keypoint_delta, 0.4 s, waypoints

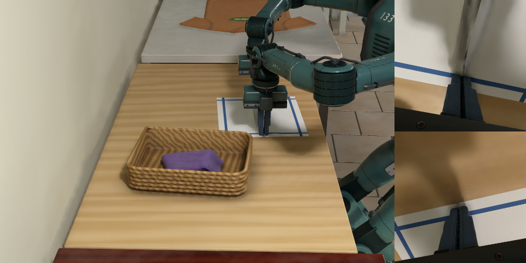R 165 744 1766, 0 100 0, 100 0 -1, 2. L 163 745 1526, -1 100 0, 100 1 0, 3. Base. Camera 758, -1 44 90, 100 2 0

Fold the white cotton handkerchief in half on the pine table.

R500499500504500500495500500 L499499499497500500506500500 B500500500
